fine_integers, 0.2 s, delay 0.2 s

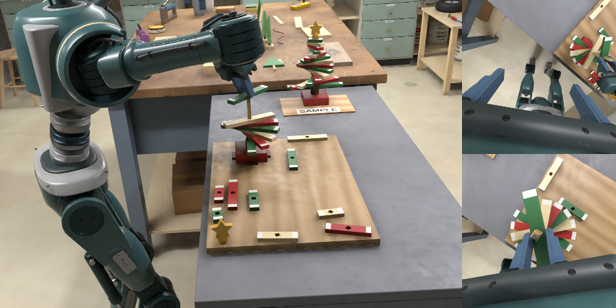R 434 -126 222, 38 13 -91, 32 -95 0, 23. L 401 112 430, 0 0 -100, 0 -100 0, 110. Base. Camera -139 -1273 708, 36 81 -47, 90 -44 -7
43419,-12591,22224,-29683,-4901,-6301,2320,40128,11162,43048,31410,16,9,11000,0,0,0

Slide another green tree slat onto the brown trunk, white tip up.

43450,-12640,15857,-29625,-4871,-6412,1336,40149,11158,43043,31411,18,3,11000,3,-1,0
